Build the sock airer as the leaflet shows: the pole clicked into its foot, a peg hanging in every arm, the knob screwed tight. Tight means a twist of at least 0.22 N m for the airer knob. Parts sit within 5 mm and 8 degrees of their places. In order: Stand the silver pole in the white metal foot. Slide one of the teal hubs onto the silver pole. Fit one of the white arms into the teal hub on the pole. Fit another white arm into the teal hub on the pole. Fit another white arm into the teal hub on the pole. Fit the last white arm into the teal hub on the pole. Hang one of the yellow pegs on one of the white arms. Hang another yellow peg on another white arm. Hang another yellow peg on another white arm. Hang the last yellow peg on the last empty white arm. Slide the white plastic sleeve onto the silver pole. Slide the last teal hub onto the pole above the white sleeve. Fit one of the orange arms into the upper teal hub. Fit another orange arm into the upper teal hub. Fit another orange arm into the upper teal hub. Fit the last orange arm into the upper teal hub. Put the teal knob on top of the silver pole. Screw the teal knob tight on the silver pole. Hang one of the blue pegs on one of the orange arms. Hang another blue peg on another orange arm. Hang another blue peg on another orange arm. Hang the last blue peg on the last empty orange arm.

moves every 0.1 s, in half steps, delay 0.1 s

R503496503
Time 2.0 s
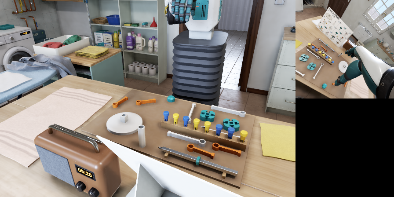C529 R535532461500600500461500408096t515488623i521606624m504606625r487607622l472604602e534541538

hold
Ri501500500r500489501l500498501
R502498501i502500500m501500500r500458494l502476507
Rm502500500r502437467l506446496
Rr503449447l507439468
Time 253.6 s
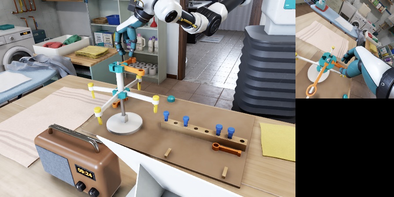C529 R478559453494600494414498551021t515529625i523565625m507564625r490540566l478539559e560543491

R583518454504480493500
R594534453505474491500
R598548453505470489500
R601554451507468490500
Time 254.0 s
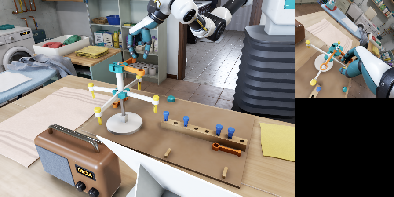C529 R494564444500600497407501538021t515529625i523565625m507564625r490540566l478539559e567552490

R601558449508468488500
R597558450505472489500
R587552453505476491500
R577542461502482492500
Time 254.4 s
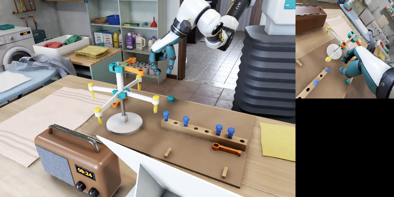C529 R514576433507600503402507518021t515529625i523565625m507564625r490540566l478539559e578562487

R556530473502488494500
R537520482501492496500
R517508493
R507500498
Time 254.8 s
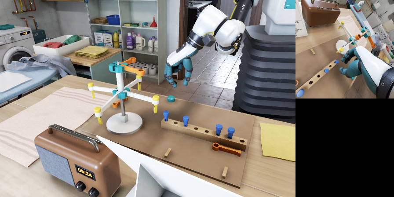C529 R525583427510599505401510510021t515529625i523565625m507564625r490540566l478539559e584564485

hold
hold
hold
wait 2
B500495506
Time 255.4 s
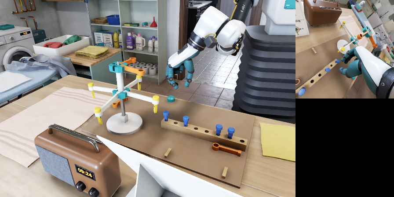C529 R525583427511599505401510509021t515529625i523565625m507564625r490540566l478539559e584564485

B500485516
B499474527
B499465535
B500459541
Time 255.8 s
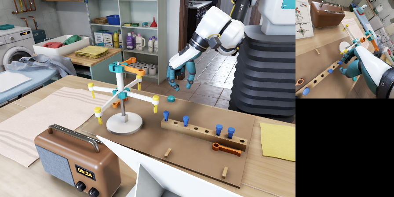C529 R524583420510599506401510503021t515529625i523565625m507564625r490540566l478539559e578564482

B501454546
B500454547
B500457545
B500463539
